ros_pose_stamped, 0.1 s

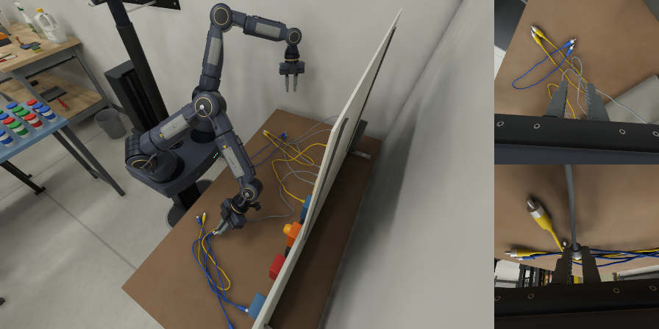R 427 -234 840, -33 -55 -77, 86 -51 0, 13. L 379 464 1057, 16 -25 -95, 83 55 0, 25. Base. Camera 753 -469 1652, -39 53 -76, 85 53 -6
right_pose: {position: {x: 0.4272, y: -0.2337, z: 0.8404}, orientation: {x: 0.818, y: 0.463, z: -0.296, w: 0.168}}
right_gripper: {position: 0.0126}
left_pose: {position: {x: 0.3795, y: 0.4642, z: 1.0568}, orientation: {x: 0.467, y: 0.871, z: -0.071, w: 0.133}}
left_gripper: {position: 0.0246}
base: {forward: 0.0000, left: 0.0000, turn_left: 0.000}

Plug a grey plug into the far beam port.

right_pose: {position: {x: 0.4240, y: -0.2176, z: 0.8832}, orientation: {x: 0.803, y: 0.489, z: -0.291, w: 0.178}}
right_gripper: {position: 0.0000}
left_pose: {position: {x: 0.3792, y: 0.4645, z: 1.0572}, orientation: {x: 0.467, y: 0.871, z: -0.071, w: 0.133}}
base: {forward: 0.0001, left: 0.0001, turn_left: 0.000}
